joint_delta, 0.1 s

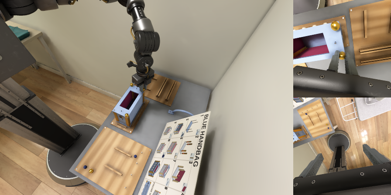R joints 136 27 -95 137 -68 39 -154, 336 -154 516, 0 0 -100, 0 -100 0, 110. L joints 84 63 -114 105 -62 -10 -68, 418 454 148, 0 0 -100, 30 95 0, 17. Torso joints 860. Camera 676 56 735, -29 50 -82, 85 53 2

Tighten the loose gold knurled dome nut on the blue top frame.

L513499482504509499205490
